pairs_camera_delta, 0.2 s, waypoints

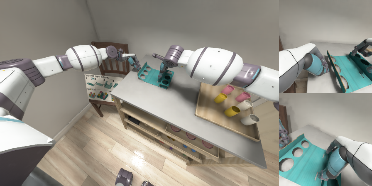R 172 -157 725, -16 55 82, 44 -71 56, 53, tips 22 7 153, 21 108 154, 9 55 93. L -10 -215 794, 60 69 40, -44 71 -55, 0, tips 22 -50 153, 25 -67 155, 9 -54 93. Base. Head 22 52. Camera 1376, 0 -61 -79

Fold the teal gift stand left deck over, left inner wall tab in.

R: position x=+1 y=+14 z=+16 grip=-1 thumb thumb_x=+0 thumb_y=+1 thumb_z=+0 index index_x=+0 index_y=+0 index_z=+1 middle middle_x=+0 middle_y=+0 middle_z=+0 | L: position x=+7 y=+7 z=+4 rotation rx=+0.0 ry=+0.3 rz=+0.4 thumb thumb_x=+2 thumb_y=-26 thumb_z=-10 index index_x=+4 index_y=+25 index_z=-11 middle middle_x=+0 middle_y=+1 middle_z=-4 | base forward=+0 left=+0 turn_left=+0.0 | head pan=-0.1 tilt=-0.1
